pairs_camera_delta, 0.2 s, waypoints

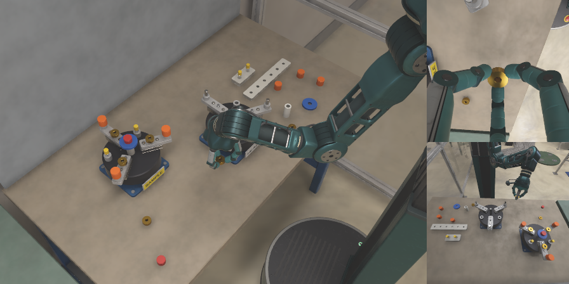R 21 48 1277, -1 61 79, 46 71 -54, 22, tips 0 -18 153, 16 9 152, -18 10 152. Camera 1221, 1 -60 -80

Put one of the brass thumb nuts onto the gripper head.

position x=+9 y=-31 z=+17 rotation rx=+0.0 ry=+3.0 rz=+4.0 grip=-15 thumb thumb_x=+0 thumb_y=+14 thumb_z=-6 index index_x=-15 index_y=-8 index_z=-8 middle middle_x=+16 middle_y=-12 middle_z=-9
